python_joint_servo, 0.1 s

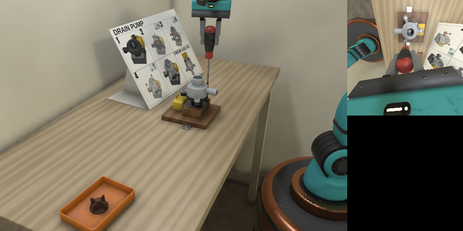R joints -5 -12 102 0 90 98, 533 37 251, 0 0 -100, 100 -6 0, 32. Camera 508 1040 526, 12 -87 -48, -99 -13 0
arm.servo_j([-0.080, -0.206, 1.778, -0.005, 1.565, 1.715])
arm.gripper.move(0.032)

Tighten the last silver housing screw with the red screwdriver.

arm.servo_j([-0.073, -0.199, 1.775, 0.003, 1.563, 2.345])
arm.gripper.move(0.022)
